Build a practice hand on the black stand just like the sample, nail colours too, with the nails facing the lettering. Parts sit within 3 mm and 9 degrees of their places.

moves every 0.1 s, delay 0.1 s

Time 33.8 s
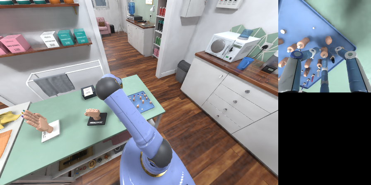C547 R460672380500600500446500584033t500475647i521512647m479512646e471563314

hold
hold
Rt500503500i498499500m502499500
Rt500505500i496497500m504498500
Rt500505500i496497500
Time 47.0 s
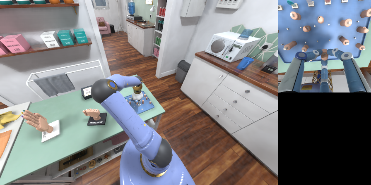C547 R497665374500600500599500483016t500485646i513508646m485508646e469561309

R492496497
R483492494500498500500
R472487490500495500500
R462482487500489500500
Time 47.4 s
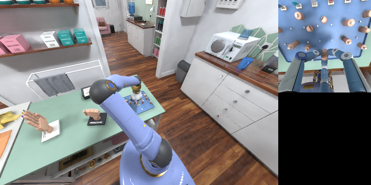C547 R494663373500600500599500484016t500485646i513508646m485508646e468560307

R456480483500479500500
R456479483500471500500
R458479484500466500500e504487475
R461480486499464500500e505489480
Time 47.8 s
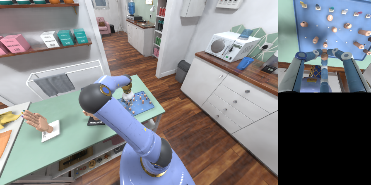C547 R477655366500600501599500511016t500485646i513508646m485508646e467554295

R463481486499464500500e507489483
R463481487500464500500e508490486
R463482486500464501500e508491488
R461483485499463500500
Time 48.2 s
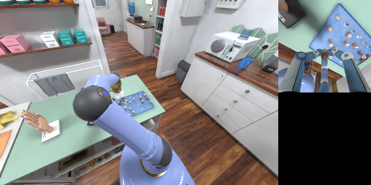C547 R461647360500600501581499559016t500485646i513508646m485508646e470550287

R462483486499464500500
R462483486500464500500
R462482485500464501500
R462482485500464501500
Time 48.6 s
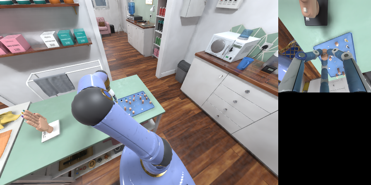C547 R443639353500600501533499594016t500485646i513508646m485508646e473547283

R463483486499465500500
R462484486499464500500e495504500
R461485487500464500500e492506500
R459486487500464500500e490508503
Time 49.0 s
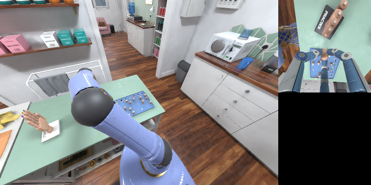C547 R429632348500600500488500599016t500485646i513508646m485508646e472547283

R456486489500464500500e488511507
R454490491499468501500e483516510
R454498494499475501500
R460510497500483501500
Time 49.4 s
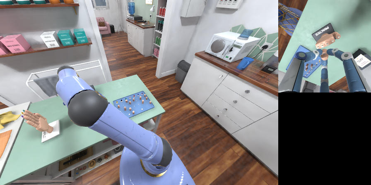C547 R411627344500600500442500581016t500485646i513508646m485508646e466552285

R472522500500490501500
R485525500
R494522501500499501500
R498515500
